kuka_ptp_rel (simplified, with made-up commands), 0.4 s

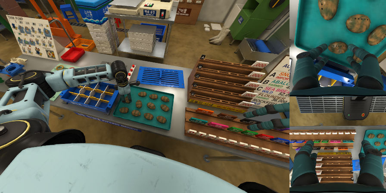R joints 109 90 -71 136 119 -115 -38, 283 -313 312, 0 0 -100, 0 100 0, 112, tips 19 -66 131, 19 66 131, -19 66 131, -19 -66 131. L joints 63 58 -79 116 -108 86 -96, 417 213 50, 0 0 -100, -89 -45 0, 48, tips 19 32 131, 19 -33 131, -19 -32 131, -19 32 131. Torso joints 687. Base. Camera 125 17 573, 52 14 -84, 25 -97 0

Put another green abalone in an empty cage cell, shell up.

L: PTP_REL {A1 -2.07, A2 -1.13, A3 -1.45, A4 -2.29, A5 -2.31, A6 -2.60, A7 -0.87}
L: GRIP(47.9)
